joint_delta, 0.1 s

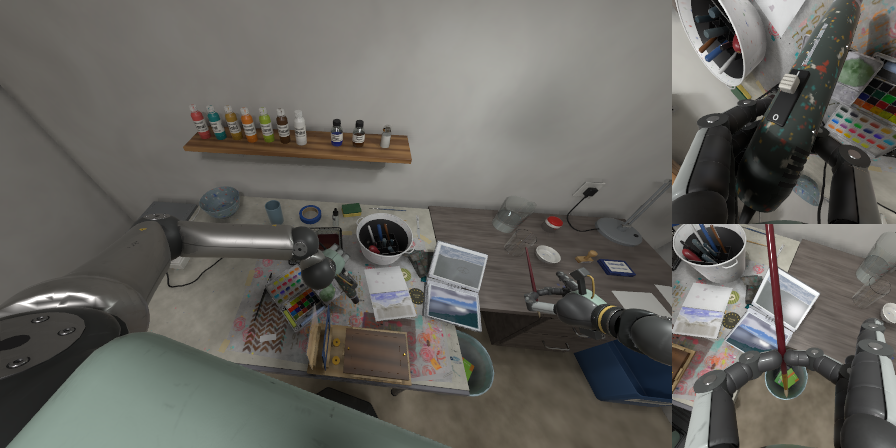R joints 17 87 -45 111 -21 -5 157, 542 -398 293, 63 30 -72, 55 -83 12, 1, tips 0 -11 129, 23 87 142, 0 8 130, -23 79 145. L joints 53 42 -84 117 -59 -68 117, 515 151 221, 61 4 -79, -73 41 -55, 24, tips 0 23 145, 23 -18 145, 0 -19 146, -23 -21 146. Torso joints 895. Base. Head 17 49. Camera 129 22 879, 63 20 -75, 30 -95 0

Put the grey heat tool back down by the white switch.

R500499500499501500499499t500506496i500502498m500487492r500500500 L507615493567598587487498t500498499i500499501m500499501r500499501 B500500500 E499500
